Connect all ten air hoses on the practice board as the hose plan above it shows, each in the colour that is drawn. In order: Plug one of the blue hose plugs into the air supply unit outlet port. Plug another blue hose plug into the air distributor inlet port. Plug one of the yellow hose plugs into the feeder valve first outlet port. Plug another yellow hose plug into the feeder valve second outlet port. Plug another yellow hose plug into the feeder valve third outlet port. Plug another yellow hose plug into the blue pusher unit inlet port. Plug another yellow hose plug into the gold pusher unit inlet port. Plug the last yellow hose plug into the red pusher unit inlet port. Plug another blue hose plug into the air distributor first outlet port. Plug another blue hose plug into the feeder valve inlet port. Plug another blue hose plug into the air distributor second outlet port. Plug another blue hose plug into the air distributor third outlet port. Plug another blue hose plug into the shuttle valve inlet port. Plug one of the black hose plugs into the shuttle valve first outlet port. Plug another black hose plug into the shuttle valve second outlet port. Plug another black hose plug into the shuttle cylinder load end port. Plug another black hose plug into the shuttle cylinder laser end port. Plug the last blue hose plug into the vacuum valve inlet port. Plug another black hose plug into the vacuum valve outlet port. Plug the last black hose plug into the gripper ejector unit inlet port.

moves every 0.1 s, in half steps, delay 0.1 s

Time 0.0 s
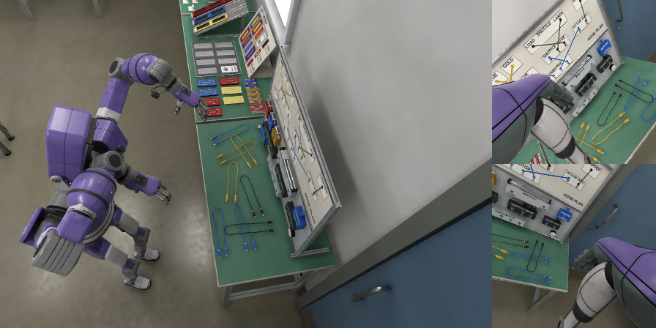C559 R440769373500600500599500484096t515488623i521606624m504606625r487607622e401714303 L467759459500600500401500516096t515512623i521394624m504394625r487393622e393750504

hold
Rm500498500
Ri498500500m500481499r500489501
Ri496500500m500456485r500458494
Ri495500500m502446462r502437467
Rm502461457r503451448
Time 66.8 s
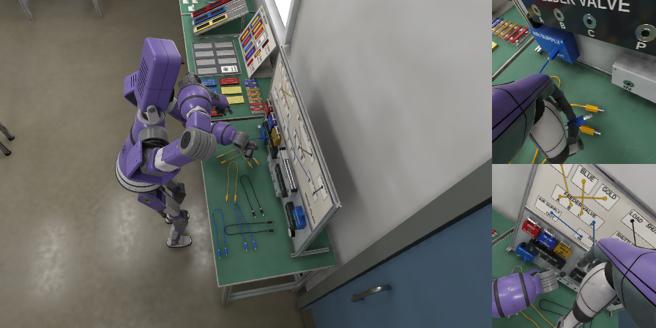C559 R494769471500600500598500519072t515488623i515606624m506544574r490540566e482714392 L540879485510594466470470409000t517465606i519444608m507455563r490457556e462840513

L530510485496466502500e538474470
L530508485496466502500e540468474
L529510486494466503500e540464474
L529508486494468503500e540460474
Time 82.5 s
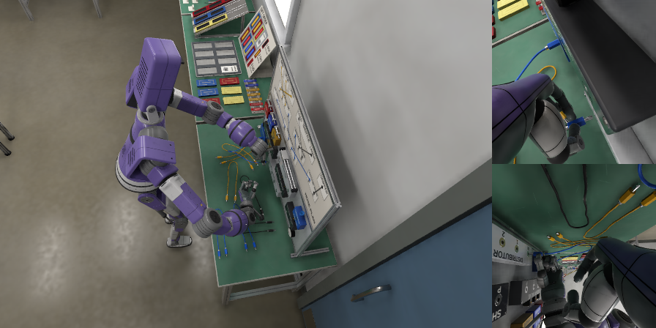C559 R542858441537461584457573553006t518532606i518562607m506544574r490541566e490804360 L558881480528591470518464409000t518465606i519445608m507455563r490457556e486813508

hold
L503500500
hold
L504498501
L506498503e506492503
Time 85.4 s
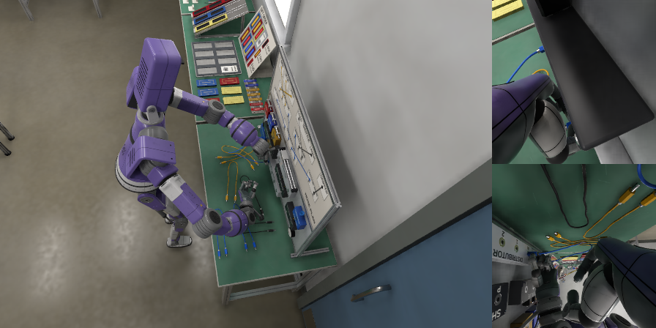C559 R542858441537461584457573553006t518532606i518562607m506544574r490541566e490804360 L562881481531590470517463409000t517464606i519444608m507455562r490457556e488810507

hold
L503500506
L502500504
L499500504
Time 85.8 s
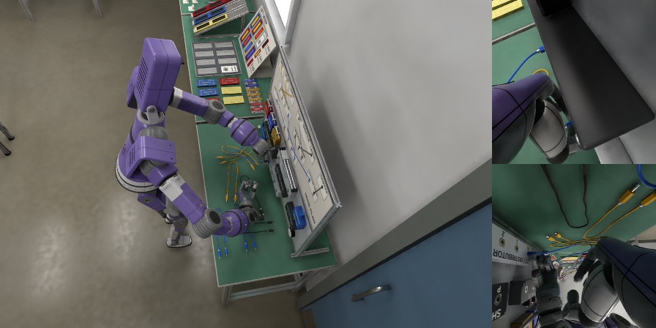C559 R542858441537461584457573553006t518532606i518562607m506544574r490541566e490804360 L562881481531590470517463409000t517464607i519444608m507455562r490457556e488810507

L496500504
L493500505
L492500503
hold
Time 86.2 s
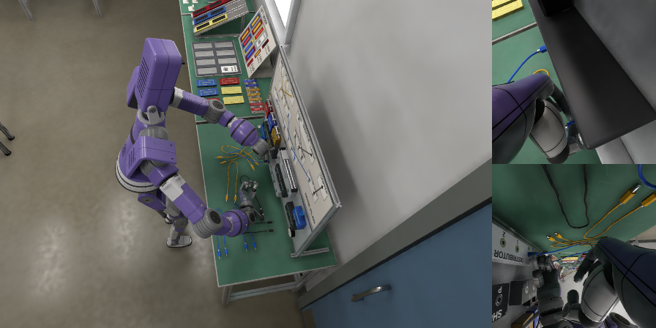C559 R543859441537461584457573553006t518532606i518562607m506544574r490541566e490804360 L562881481531590470517463408000t518464607i519445608m507455562r490457556e488810508

hold
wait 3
L496500504
L499500504t503481488i504517487
Lt501493497i501506497
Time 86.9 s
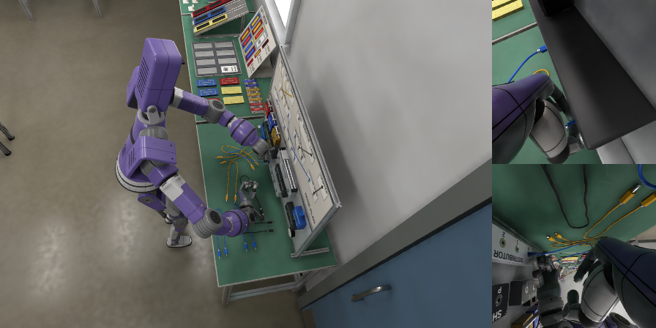C559 R542859441537461584457573553006t518532606i518562607m506544574r490541566e490804360 L562881481531590470517463408000t518465607i519445608m507455562r490457556e488810508

Lt500501500i500499500
Lt500502500
Lt500502500i500498500
Lt500502500i499497500
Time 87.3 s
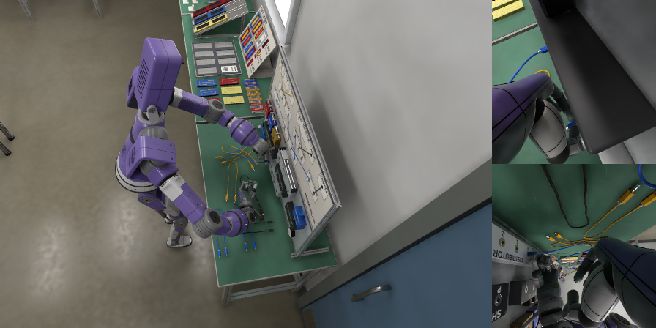C559 R542858441537461584457573553006t518532606i518562607m506544574r490541566e490804360 L562881482531590470517463408002t518467607i519444608m507455562r490457556e488810508

Lt500505500i499493500m500500502r500501502
Lt500506500i499493499m500501506r500501505
Lt500503499m500500507r500503506
Lt500499499m500500506r500502506
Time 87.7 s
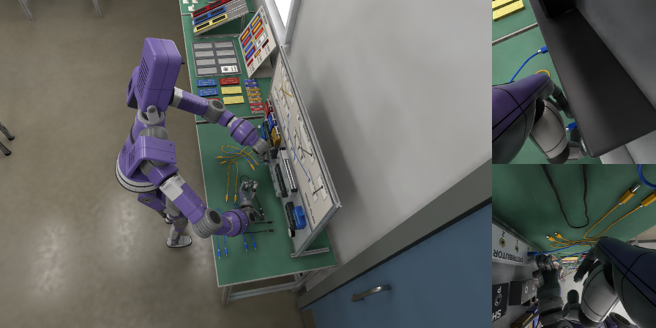C559 R542858441537461584457573553006t518532606i518562607m506544574r490541566e490804360 L562881482531590470517463409012t518473607i518436608m507456568r490459561e488810508

Lm500500506r500501505
Lt500498500
hold
Lr500500501
